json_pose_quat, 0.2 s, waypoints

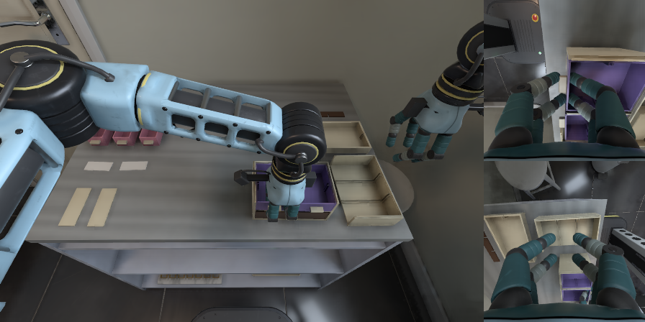R 435 -338 167, 0 1 -100, -100 4 1, 24, tips 19 -20 131, 19 20 131, -19 20 131, -19 -20 131. L 347 -79 82, 0 0 -100, 100 -1 0, 9, tips 19 12 130, 19 -13 131, -19 -2 129, -19 11 130. Base. Head 0 53. Camera 128 -2 533, 60 0 -80, 0 -100 0
{"right": {"position": [0.435, -0.338, 0.167], "rotation": [0.001, -0.693, 0.721, 0.004], "gripper": 0.024, "thumb": [0.019, -0.020, 0.131], "index": [0.019, 0.020, 0.131], "middle": [-0.019, 0.020, 0.131], "ring": [-0.019, -0.020, 0.131]}, "left": {"position": [0.347, -0.079, 0.082], "rotation": [0.001, -0.711, -0.703, -0.002], "gripper": 0.009, "thumb": [0.019, 0.012, 0.130], "index": [0.019, -0.013, 0.131], "middle": [-0.019, -0.002, 0.129], "ring": [-0.019, 0.011, 0.130]}, "base": [0.000, 0.000, 0.000], "head": [-0.001, 0.920]}

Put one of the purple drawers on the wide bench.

{"right": {"rotation": [0.001, -0.689, 0.725, 0.002], "thumb": [0.019, -0.021, 0.131], "index": [0.019, 0.021, 0.131], "middle": [-0.019, 0.021, 0.131]}, "left": {"position": [0.346, -0.079, 0.090], "rotation": [0.000, -0.712, -0.702, -0.002], "gripper": 0.000, "thumb": [0.019, -0.001, 0.124], "index": [0.019, 0.011, 0.119], "middle": [-0.019, 0.012, 0.120], "ring": [-0.019, -0.009, 0.120]}, "base": [0.001, -0.001, -0.001], "head": [-0.006, 0.919]}
